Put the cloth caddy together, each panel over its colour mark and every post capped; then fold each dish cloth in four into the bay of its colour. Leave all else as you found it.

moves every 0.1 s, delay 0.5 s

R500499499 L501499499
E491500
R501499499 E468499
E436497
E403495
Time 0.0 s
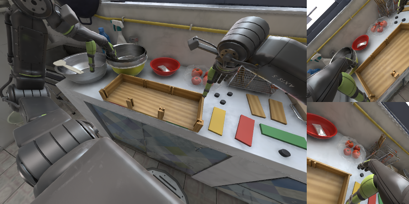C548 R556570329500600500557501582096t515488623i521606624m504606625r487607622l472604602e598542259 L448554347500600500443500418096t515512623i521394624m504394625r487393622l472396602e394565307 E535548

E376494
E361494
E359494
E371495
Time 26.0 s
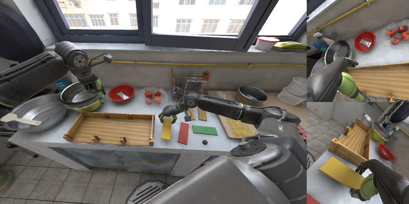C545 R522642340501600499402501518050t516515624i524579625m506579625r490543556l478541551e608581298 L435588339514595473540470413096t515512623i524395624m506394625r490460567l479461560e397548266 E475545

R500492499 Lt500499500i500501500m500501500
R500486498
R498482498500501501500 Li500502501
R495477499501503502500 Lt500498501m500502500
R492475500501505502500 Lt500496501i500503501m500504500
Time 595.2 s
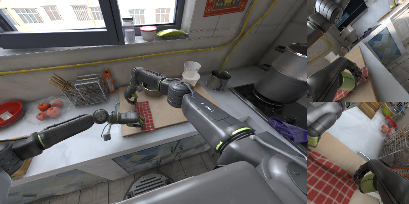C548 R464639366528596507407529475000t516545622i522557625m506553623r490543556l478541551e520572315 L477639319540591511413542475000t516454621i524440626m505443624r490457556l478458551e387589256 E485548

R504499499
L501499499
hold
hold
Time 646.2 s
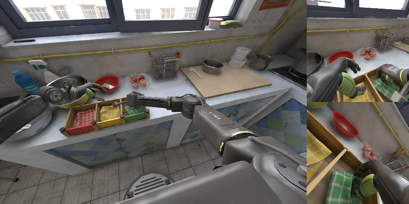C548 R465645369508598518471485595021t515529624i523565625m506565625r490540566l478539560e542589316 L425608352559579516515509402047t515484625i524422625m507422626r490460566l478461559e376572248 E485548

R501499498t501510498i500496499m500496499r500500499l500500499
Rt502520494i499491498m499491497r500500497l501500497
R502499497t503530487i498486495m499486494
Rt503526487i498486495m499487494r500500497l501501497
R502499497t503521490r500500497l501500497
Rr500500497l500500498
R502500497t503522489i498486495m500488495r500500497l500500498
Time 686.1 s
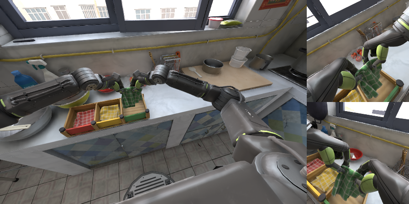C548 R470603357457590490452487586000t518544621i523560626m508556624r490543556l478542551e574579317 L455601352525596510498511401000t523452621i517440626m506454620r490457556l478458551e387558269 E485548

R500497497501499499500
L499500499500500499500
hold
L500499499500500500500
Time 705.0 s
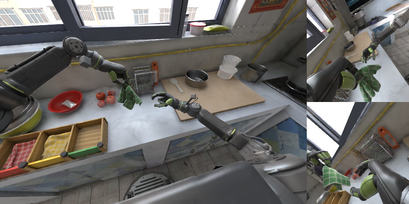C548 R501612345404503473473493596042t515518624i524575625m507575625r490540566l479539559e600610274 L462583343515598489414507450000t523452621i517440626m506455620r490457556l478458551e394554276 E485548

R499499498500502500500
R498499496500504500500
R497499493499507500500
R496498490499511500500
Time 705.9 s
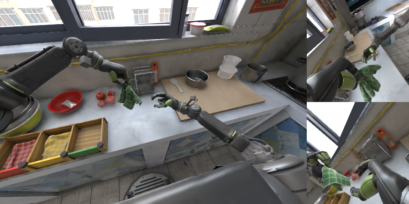C548 R500612343402503481481494598042t515518624i524575625m507575625r490540566l479539559e602611270 L462583343515598489414507450000t523452621i517440626m506455620r490457556l478458551e394554276 E485548

R493498487499516500500t500499500i500499500m500500501r500500501l501500500
R493499487498516500500m500501500e488514491
R493499487498516500500t500498500m500501500r500500501l500500501
R492500489499516499500t500505500i500498500m500497499r500500499l500500499
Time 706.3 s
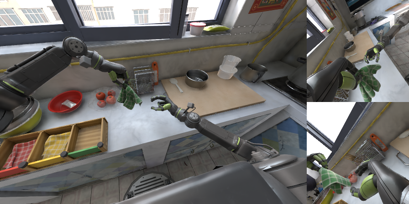C548 R498612339400504507507497600037t515522624i524574625m507573625r490540566l479539559e604610267 L462583343515598489414507450000t523452621i517440626m506455620r490457556l478458551e394554277 E485548

R490500491499516499500t500499500i500501500m499500500r500500499l500501500
R488500494499516500500t500508499i499496499m500496499r500500498l500500499 L500499499
R486499497499516500500t500499500i500501500m500501500r500500501l500500501
R485499498499514499500t500506499i500497500m500497500r500500499l500500499
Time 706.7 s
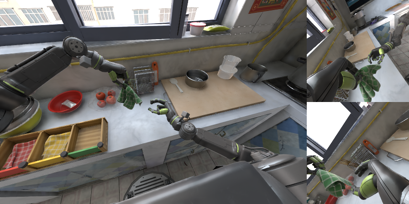C548 R496612335404504527527499596037t515522624i524572625m507573625r490540566l479539559e600615263 L462583343515598489414507450000t523452621i517440626m506455620r490457556l478458551e394554277 E485548

R487499499500512499500t500496501i500501501m500501501r500500501l500500501
R491499500500509500500
R494500499500505500500i500501500
hold
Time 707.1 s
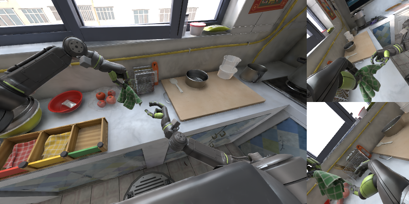C548 R492612333413506549549500587030t515526624i523571625m506571624r490540565l479539559e586626257 L462583343515598489414507450000t523452621i517440626m506455620r490457556l478458551e395554277 E485548

R500499499500501500500
hold
hold
hold
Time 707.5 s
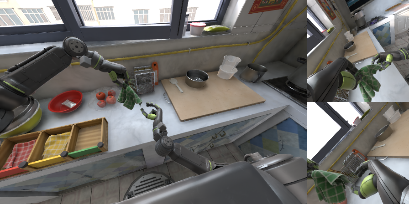C548 R487612334422507562563500578033t515524624i523571625m506571625r490540566l478539560e574631254 L462583343515598489414508450000t523452621i517440626m506455620r490457556l478458551e395554277 E485548

hold
R501499500
R502499500
hold
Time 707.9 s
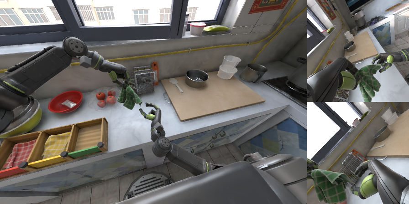C548 R487612334423507564564500577034t515523624i523571625m506571625r490540566l478539560e573631254 L462583343515598489414508450000t523452621i517440626m506455620r490457556l478458551e395554277 E485548

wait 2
R499500501
R498500502t500501500
R496500504t500507499i500498500m500497499r500500499l501500499
R495501505t500504500i500496500m500495500r499500500l501500500
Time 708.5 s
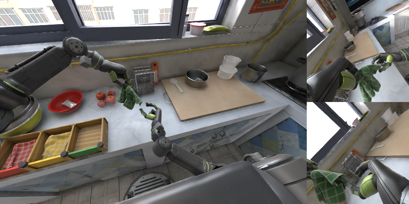C548 R487612334423507564564500577034t515523624i523571625m506571625r490540566l478539560e573631254 L462583343515598489414508450000t523452621i517440626m506455620r490457556l478458551e395554277 E485548

R493502507m500496500r499500500
R491501508t500505499m500498500r500500499
R491500507t501516496i499493499m500494498r501500497l500500498
R492500505t500503500i500499500m500498500r501500500l500500499
R495499503t500507498i500495499m500495499r500500499l500500498
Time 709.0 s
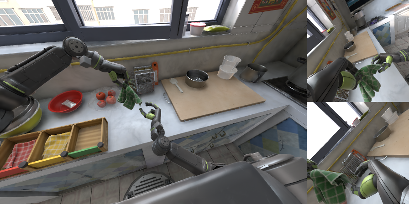C548 R485613336423507564564500577027t515527624i524569625m506569625r490540566l479539559e572631255 L462583343515598489414508450000t523452621i517440626m506455620r490457556l478458551e395554277 E485548

R498499502t499492502i501501501m500501501r500500502l500500501
hold
hold
hold
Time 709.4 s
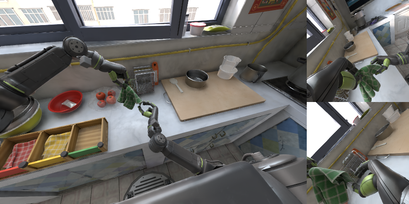C548 R482613339423507564564500577013t516536622i523564625m506564624r490540564l479539559e568632258 L462583343515598489414508450000t523452621i517440626m506455620r490457556l478458551e395554277 E485548

hold
hold
hold
Rt500502500i500497500m500498500
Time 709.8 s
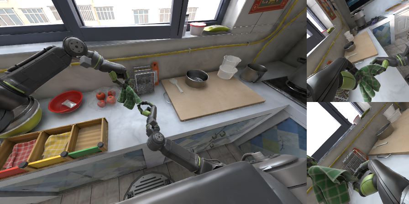C548 R481614340423507564564500577019t515531624i524564626m506564625r490540566l479539559e567632259 L462583343515598489414508450000t523452621i517440626m506455620r490457556l478458551e395554277 E485548

Rt501505499i499497499
Rt500501500i500498500m500499500
Rt500505499i500497499m500498499r500500499
Rt501512496i499493498m500494497r500500497l500500498
Rt500499500i500499500m500499500r499500500l501500500
Rt500504499i500498500m500498500r500500499l500500499
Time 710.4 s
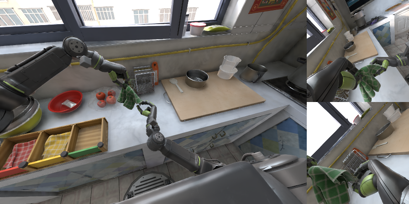C548 R481613340423507564564500577017t515531624i524562625m506563625r490540566l479539559e567632259 L462583343515598489414508450000t523452621i517440626m506455620r490457556l478458551e395554277 E485548

Rt499495502i501503501m500502502r500500502l500500501
Rt501508498i499496499m500496499r500501500l500500499
Rt500497502i500501501m500501501r500500501l500500501
Rt501508497i499495498m500495498r500500499l501500500
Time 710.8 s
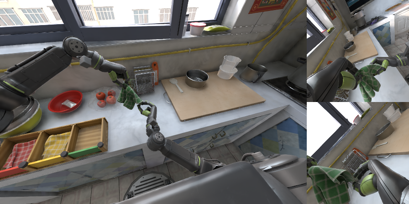C548 R481613340423507564564500577005t516539622i523558624m506559623r490540564l478539558e567632259 L462583343515598489414508450000t523452621i517440626m506455620r490457556l478458551e395554277 E485548

Rt500496502i500502501m500501501r500500501l500500501
Rt500505498i500497499m500497499r500500499l500500499
Rt499496502i501501501m500501501r500500501l500500501
Rt501509497i499495498m499495498r500500499l501500499
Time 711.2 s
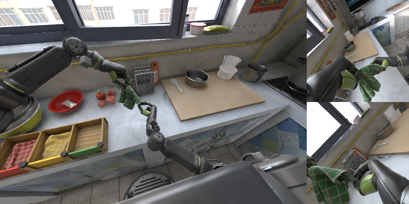C548 R481613340423507564564500577005t515538623i523558625m506559624r490540565l478539559e567632259 L462583343515598489414508450000t523452621i517440626m506455620r490457556l478458551e395554277 E485548

Rt502520491i498490496m499490495r500500497l501501498
Rt504528486i497486494m499486493
Rr500500497l501500497
Rr500500497l500500498
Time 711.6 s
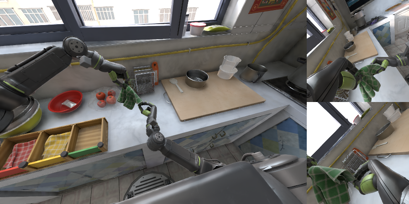C548 R481613340423507564564500577001t515540622i523556624m506557624r490540565l478539559e567632259 L462583343515598489414508450000t523452621i517440626m506455620r490457556l478458551e395554277 E485548

Rt503525487i498486494m499489495l500500498
Ri498485494r500500497l500500498
Rl500501498
Rt504523487i498484493r500501497l500501498
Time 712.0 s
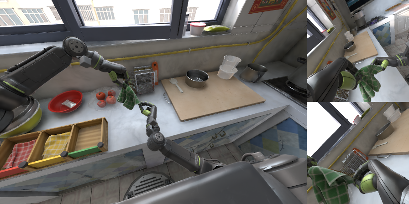C548 R481613340423507564564500577000t516544622i522555624m506552622r490540562l479540556e567632259 L462583343515598489414508450000t523452621i517440626m506455620r490457556l478458551e395554277 E485548

Rm502492495l500501498
hold
Rr499501499l500501499
Rm502494497l500501499
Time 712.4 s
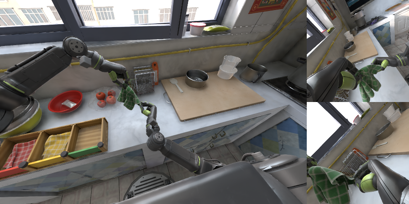C548 R481613340423507564564500577000t516548621i523555625m503548622r490540559l479540553e567632259 L462583343515598489414508450000t523452621i517440626m506455620r490457556l478458551e395554277 E485548

Rr500501499
Rr500502499
Rm501492496
Rt502520489
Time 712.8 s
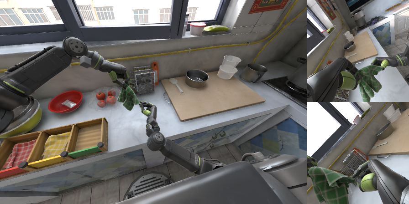C548 R481613340423507564564500577000t516551620i525554625m503546620r490541557l478541552e567632259 L462583343515598489414508450000t523452621i517440626m506455620r490457556l478458551e395554277 E485548

hold
Ri494484493
Rt502520488
hold
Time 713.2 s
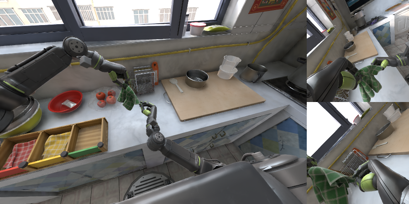C548 R481613340423507564564500577000t517551620i525554625m504547621r490543556l478542551e567632259 L462583343515598489414508450000t523452621i517440626m506455620r490457556l478458551e395554277 E485548

Ri498480491
Ri500479491
hold
Rm500492495
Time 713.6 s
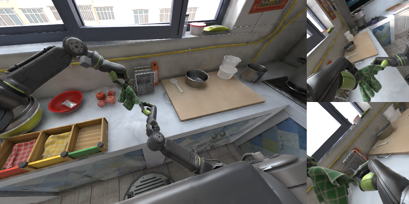C548 R481613340423507564564500577000t517551620i521558626m505547622r490543556l478542551e567632259 L462583343515598489414508450000t523452621i517440626m506455620r490457556l478458551e395554277 E485548

Rt500522487
Rm500498499
hold
hold
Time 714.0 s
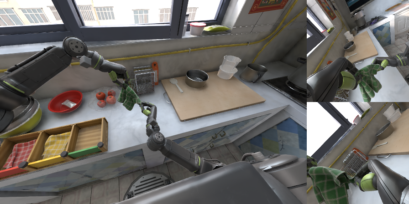C548 R481613340423507564564500577000t520550620i522559626m505544620r490543556l478542551e567632259 L462583343515598489414508450000t523452621i517440626m506455620r490457556l478458551e395554277 E485548

hold
hold
hold
hold
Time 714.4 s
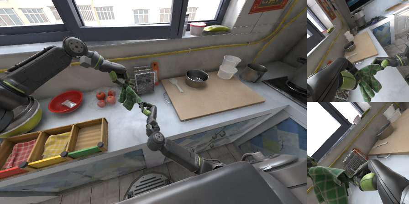C548 R481613340423507564564500577000t521550620i523559626m505539617r490543556l478542551e567632259 L462583343515598489414508450000t523452621i517440626m506455620r490457556l478458551e395554277 E485548

hold
hold
hold
R502498500501499500500
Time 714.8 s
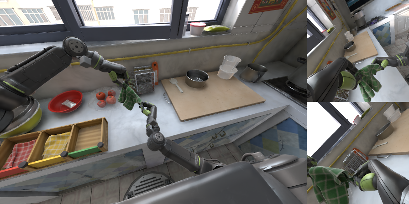C548 R481613340423507564564500577000t521550620i523559626m505539617r490543556l478542551e567632259 L462583343515598489414508450000t523452621i517440626m506455620r490457556l478458551e395554277 E485548

R503497500503497499500
R505494502505495498500
R508492503507493498500
R510489503509491498500
R511487503510490497500
R511487504511490497500
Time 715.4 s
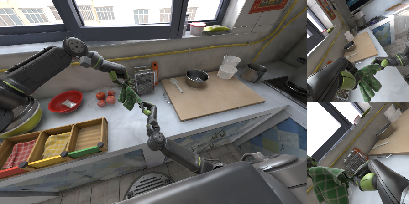C548 R482613340421506561561497579000t521550620i523559626m505539617r490543556l478542551e569631259 L462583343515598489414508450000t523452621i517440626m506455620r490457556l478458551e395554277 E485548

R511487505511489497500
R511487505510489497500
R510486505510490497500
R509485505511490496500
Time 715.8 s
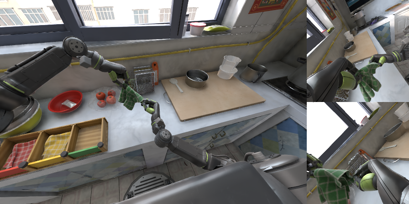C548 R485609341415503553552486584000t521550620i523558626m505539617r490543556l478542551e579627263 L462583343515598489414508450000t523452621i517440626m506455620r490457556l478458551e395554277 E485548

R508484505511490495500
R508484504510490495500
R507484504510490495500
R506485504509490496500
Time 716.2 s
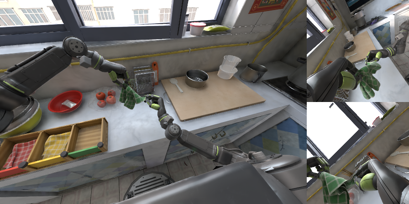C548 R489603343407499537536468588000t521550620i523558626m505539617r490543556l478542551e589621268 L462583343515598489414508450000t523452621i517440626m506455620r490457556l478458551e395554277 E485548

R506488504508492496500
R505491503506495497500
R502493501503497499500
R501496499501498500500
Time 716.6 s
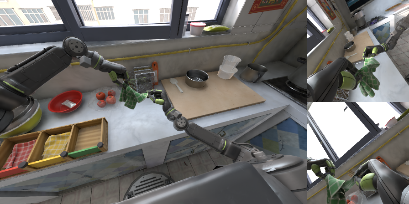C548 R492597345403501525522455586000t521550620i523558626m505539618r490543556l478542551e595615271 L462583343515598489414508450000t523452621i517440626m506455620r490457556l478458551e395554277 E485548

R500498498
hold
hold
hold
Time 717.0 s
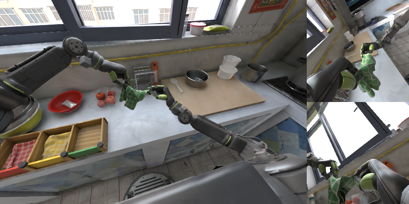C548 R494594346401503517512447584000t521550620i523558626m505539618r490543556l478542551e599610276 L462583343515598489414507450000t523452621i517440626m506455620r490457556l478458551e394554276 E485548

hold
R499498499
R498498499
hold
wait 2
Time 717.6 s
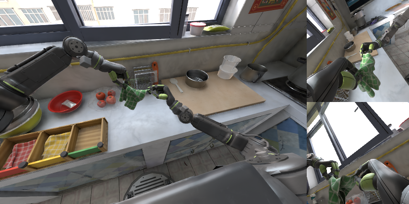C548 R494593346401503516512447584000t521550620i523558626m505539618r490543556l478542551e600609276 L462583343515598489414507450000t523452621i517440626m506455620r490457556l478458551e394554276 E485548

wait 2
R499498498
R498497498 L501499498
R497496498 Lt496484492i503518493m500501500r500501502l500501501
R497496499 L501499498t493501500i504510497m500492504r500501503l500501503
Lt492517503i504496499m501484505r500502508l501503506
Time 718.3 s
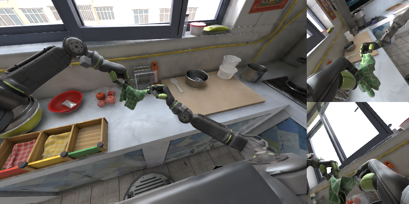C548 R494593346401503516512447584000t521550620i523558626m505539618r490543556l478542551e600609276 L462583343515598489414507450000t523452621i517440626m506455620r490457556l478458551e395554276 E485548

Lt490519503i502495498m501483504r500502507l501502507
R499499498 Lt492518502i502494499m500483503
Lt497508501i502496500m499491502r500500502
Lt500501500i501499500m499498501r500500502
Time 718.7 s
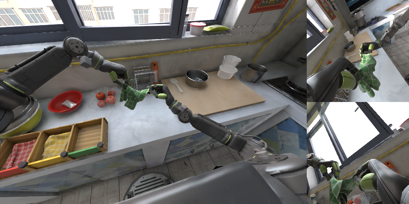C548 R493592346401503516512447584000t521550620i523558626m505539618r490543556l478542551e599611276 L463583343515598489414507450000t524453621i521440627m506453621r490458558l478459552e395554277 E485548

R500498499501500499500 Lt501502500i500496500m500498500r500500501
L498498498t501502500
R500497499501499498500 L497497498t501505500i500495500m500495499
R499495500502498495500 L494496497
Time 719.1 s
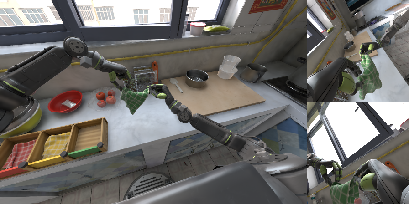C548 R492592346401503516512447584000t521550620i523558626m505539618r490543556l478542551e598611276 L463583343515598489414507450024t513473624i524435625m506433625r490460565l478461559e395554277 E485548

R499493501504497493500 L492494496t500505500i500496500m500496500
R499490501506496489500 L490493494t500503500
R498489502506495487500 L489493493t500505500i500496500m500496500
R498488502507495486500e499495508 L489493493501500500500i500497500
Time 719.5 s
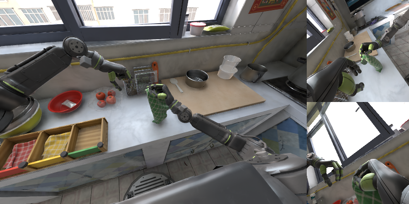C548 R492592346401505515510446583000t521550620i523558626m505539618r490543556l478542551e599610276 L462583343515598489414507450029t515475624i524431625m506431625r490460566l479461559e394554276 E485548

R498488502507495485500e496499508 L490494494
R498487501507494485500e498493512 L491496493501500501500
R498487502508494486500e502484517 L493497491502500502500
R498487502508495486500 L496499490504501503500
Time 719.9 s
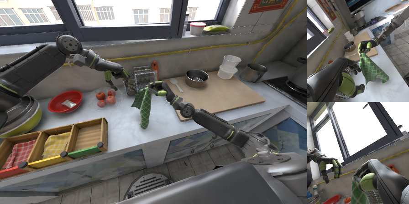C548 R492589347403521510495438579000t521551620i523558626m505539618r490543556l478542551e601606280 L458580341515598489414508450040t515481624i524425625m506426625r490460566l479461559e392553274 E485548

R497488502508495486500 L498502489505501504500
R497487502509494486500 L500504488506500504500
R497487502509494486500 L500504487506500504500
R497487501508494487500 L500504487506501504500
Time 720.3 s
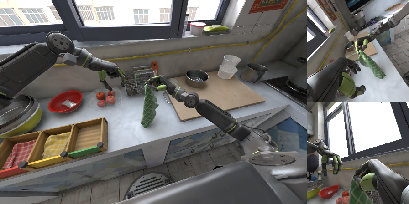C548 R492585348408538506477433571000t521551620i523558626m505539618r490543556l478542551e600603285 L455579338514599491414507450043t515483624i524424625m506424625r490460566l479461559e389553271 E485548

R497488502508494487500 L500504487506501504500
R497488502508494487500 L499504487507501504500
R496487502508494487500 L499504487507501504500
R496488503508493486500 L500504487506500503500
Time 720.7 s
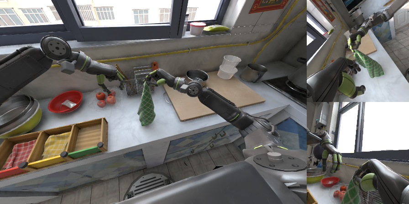C548 R491581349417556505458432560000t521551620i523558626m505539618r490543556l478542551e600595292 L454581334508600499413506452043t515483624i524424625m506424625r490460566l479461559e385553267 E485548

R497489503508492486500 L501505487506500503500e494498491
R497490503507492487500 L500505488506501504500e495496492
R497490503506492487500 L500504488506501504500
R496491503506492487500 L502505488505501503500
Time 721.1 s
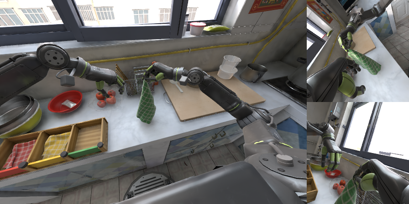C548 R490577351429570505440435547000t521551620i523558626m505539618r490543556l478542551e597589300 L454583329501600509412505453043t515483624i524424625m506424625r490460566l479461559e381553262 E485548

R496492503506491487500 L504507489504500502500
R496493503505491486500 L506507491504500502500
R496493503504491486500 L508507492504501502500
R496493503503491486500 L509508492504501501500
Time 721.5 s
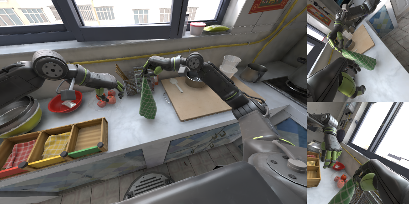C548 R489574353443582506423445533000t521551620i523558626m505539618r490543556l478542551e592582307 L454585325496598518411505454043t515483624i524424625m506424625r490460566l479461559e378552258 E485548

R497494503503490487500 L509509492504501501500
R497494503502490487500 L508509492504501501500
R496495503501490486500 L509509492504501501500
R496496503500490486500 L509509492504501501500
